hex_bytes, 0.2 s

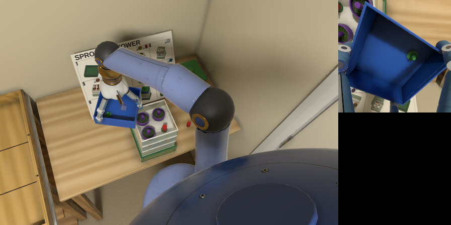R -117 796 482, 0 100 0, -100 0 8, 142, tips 0 -82 145, 75 43 142, -78 43 141. Base. Camera 1047, 7 86 50, 100 -9 0

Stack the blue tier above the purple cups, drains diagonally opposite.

8086A37F47EE7F9AEB014800800800800800800800800800800800800
